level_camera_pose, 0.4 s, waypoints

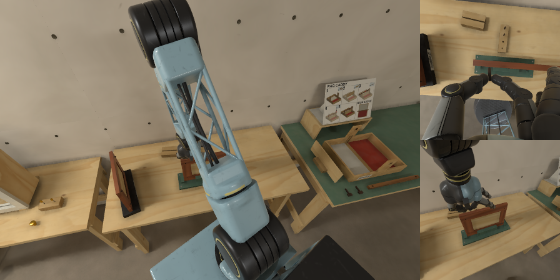R -113 859 656, -9 93 35, 97 0 24, 4, tips 0 -15 175, 30 119 162, 0 12 178, -30 117 163. Camera 1179, 0 74 67, 100 0 0
R472715414491593535597500524004t500500500i500500500m500500500r500500500

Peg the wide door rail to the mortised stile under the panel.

R470740398485567573598500520000t500504499m500494498
